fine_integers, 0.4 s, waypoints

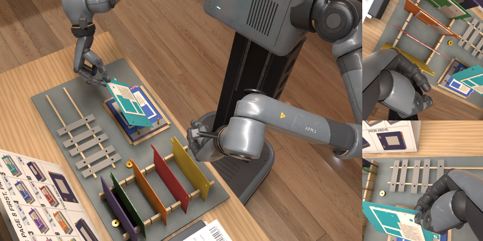R 424 -236 175, -19 78 -60, 73 -30 -61, 0, tips 16 42 123, 24 54 124, 6 53 124, -14 43 56. L 432 85 257, -50 -79 -36, -34 -20 92, 5, tips 17 -36 124, 24 -58 124, 6 -58 124, -14 -58 121. Camera 903 357 1091, -47 -31 -83, -63 77 6
42426,-23629,17466,-19885,-10000,-2533,0,1631,4179,12290,2410,5386,12429,560,5276,12388,-1359,4313,5637,43206,8475,25719,18141,-7019,-2527,542,1674,-3582,12355,2446,-5762,12427,560,-5786,12447,-1354,-5792,12128

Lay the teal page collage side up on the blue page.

41489,-24571,15311,-19026,-7901,-140,0,2041,6369,11343,2310,4086,11928,560,4276,11889,-1345,4273,5635,43200,8494,25726,18137,-7023,-2529,545,1735,-3645,12322,2430,-5703,12448,560,-5804,12455,-1390,-5783,12131
